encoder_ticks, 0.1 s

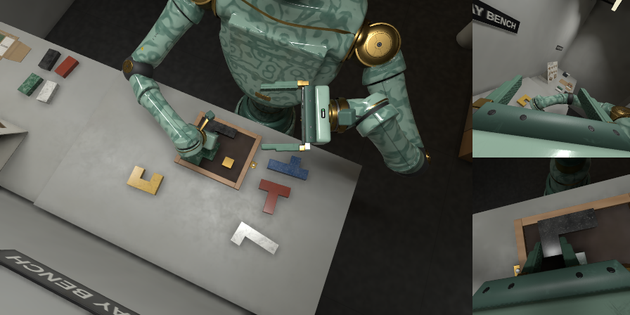R joints 60 31 -72 100 138 -133 -62, 335 -130 891, -53 1 -85, 0 100 1, 34. L joints 61 44 -22 137 -115 61 13, 398 68 1312, 40 -91 -7, -88 -40 25, 110. Torso joints 349. Base. Camera 649 105 1823, -28 -11 -96, -40 92 1
2735,2400,1224,3186,3622,530,1337,34,2742,2549,1795,3609,742,2739,2195,110,349,0,0,2048

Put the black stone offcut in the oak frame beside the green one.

2731,2397,1227,3181,3620,533,1330,0,2742,2550,1796,3608,743,2739,2194,110,349,0,0,2048
